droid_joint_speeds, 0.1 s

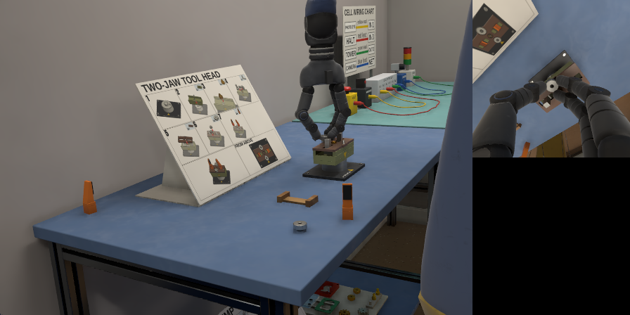R joints 116 38 -119 99 -74 17 -103, 802 -262 963, 0 0 -100, -32 -95 0, 14, tips 0 -20 176, 15 18 178, -15 15 178. Torso joints 631. Camera -172 577 1233, 83 -50 -25, -53 -85 -7

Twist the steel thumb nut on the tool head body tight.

[0.12, -0.03, -0.18, 0.01, 0.13, 0.09, 1.10, 1.00, 0.000, 0.000, 0.000, 0.000, 0.000, 0.000, 0.000, 0.000, 0.000, -0.015]
